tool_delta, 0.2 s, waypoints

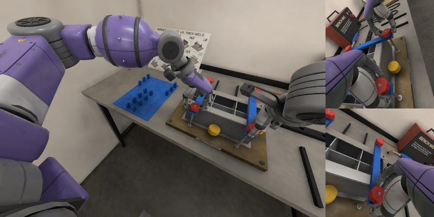R 287 289 196, 0 100 -1, 75 0 66, 43, tips 14 18 124, 24 76 125, 6 75 125, -10 41 61. L 120 290 298, -2 100 1, -100 -2 7, 43, tips 17 -18 124, 23 -76 126, 6 -76 126, -10 -42 61. Base. Camera 434, 0 71 70, 100 0 0

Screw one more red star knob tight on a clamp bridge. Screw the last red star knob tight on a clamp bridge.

R499500500500501454499t500500500i500499500m500500500r500500504 L501500499501500455498t499500500i500500500m501501500r500501504 B500500500
